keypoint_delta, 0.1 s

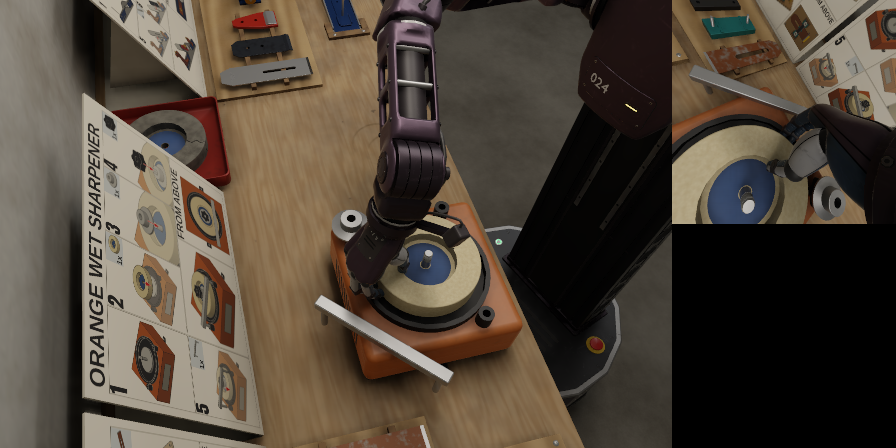R 86 709 397, 34 92 19, -76 39 -52, 30, tips 13 18 105, 18 60 106, 3 61 106, -11 54 103, -23 54 92. Base. Camera 1676, 2 82 57, 100 -2 0

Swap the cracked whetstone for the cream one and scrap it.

R499497500506495504500500499t499498500i499502500m500502500r500502500l500502500 B500500500
